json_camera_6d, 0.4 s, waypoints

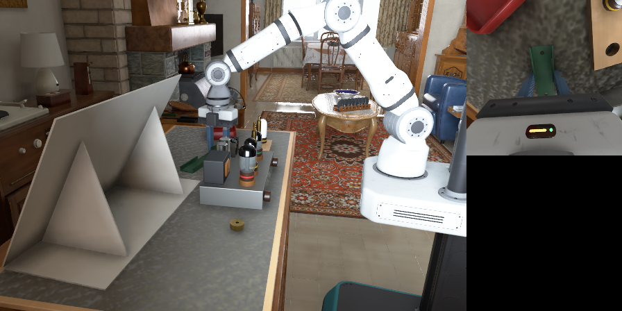R -46 -26 1167, -1 94 35, 90 15 -40, 39. Camera 1333, 0 -94 -34
{"arm": {"position": [-0.046, -0.026, 1.167], "rotation": [0.429, -0.313, 0.847, 0.903, 0.154, -0.401], "gripper": 0.039}}

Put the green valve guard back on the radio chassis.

{"arm": {"position": [-0.038, -0.084, 1.132], "rotation": [0.409, -0.317, 0.856, 0.912, 0.150, -0.381], "gripper": 0.030}}
